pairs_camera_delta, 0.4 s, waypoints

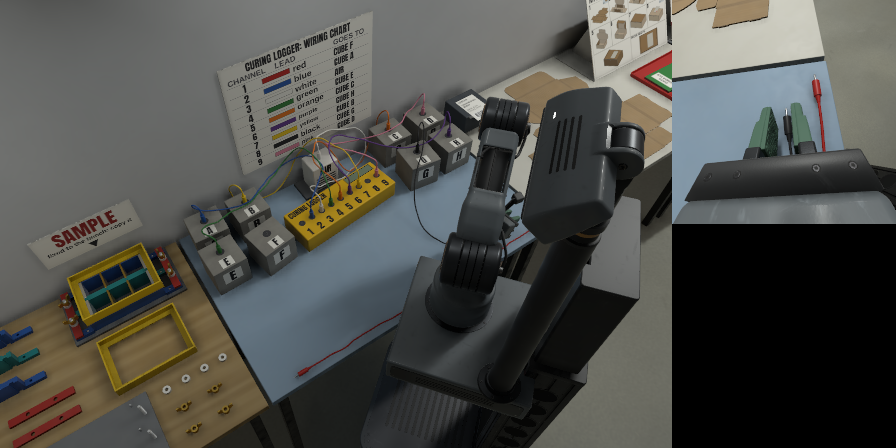R 504 -15 1515, 72 -11 69, 59 61 -52, 20. Base. Camera 1242, -4 -62 -78

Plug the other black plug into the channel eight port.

position x=-1 y=+12 z=+14 | base forward=+0 left=+0 turn_left=+0.0
